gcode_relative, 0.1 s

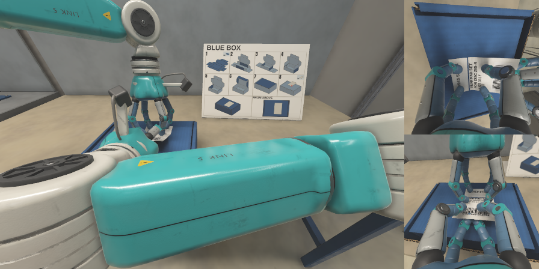R 396 128 900, 89 17 -42, -21 -68 -70, 14, tips 0 -22 123, 22 0 123, 0 5 122, -3 0 121. L 461 124 894, -22 0 -97, -70 -70 16, 49, tips 0 32 123, 31 0 123, 0 -30 123, -32 0 123. Base. Head 0 36. Camera 163 0 1089, 81 0 -59, 0 -100 0

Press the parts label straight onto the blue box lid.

T1 G91 G1 X-1.1 Y0.1 Z-0.3 A0.0 B0.0 C0.0 S0.0
T2 G91 G1 X0.0 Y0.0 Z0.0 A0.0 B0.0 C0.0 S60.0
T2 M100 (index) 1.0 0.0 0.1
T2 M100 (middle) 0.0 -0.9 -0.4
